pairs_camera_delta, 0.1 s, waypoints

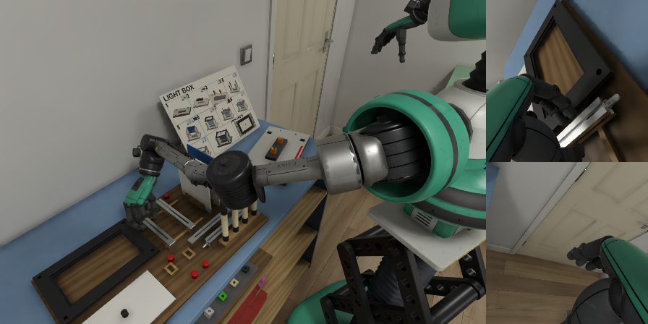R 518 -383 999, 1 80 60, -48 -53 70, 96, tips 15 -12 123, 21 106 124, 4 106 125, -13 107 122, -28 104 102. L -280 169 821, 24 88 41, 65 -46 60, 30, tips 15 -24 125, 23 -69 125, 6 -69 125, -10 -41 66, -21 -39 60. Base. Camera 1554, -1 -80 -60

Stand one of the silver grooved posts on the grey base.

R: position x=+0 y=+0 z=-1 rotation rx=+0.1 ry=+0.0 rz=+0.1 | L: position x=+0 y=+6 z=+5 rotation rx=+0.2 ry=+0.1 rz=+0.3 grip=-2 thumb thumb_x=+0 thumb_y=-1 thumb_z=+0 index index_x=+0 index_y=+0 index_z=+0 middle middle_x=+0 middle_y=+0 middle_z=+0 ring ring_x=+0 ring_y=+0 ring_z=-1 little little_x=+0 little_y=+0 little_z=-1 | base forward=+0 left=+0 turn_left=+0.0
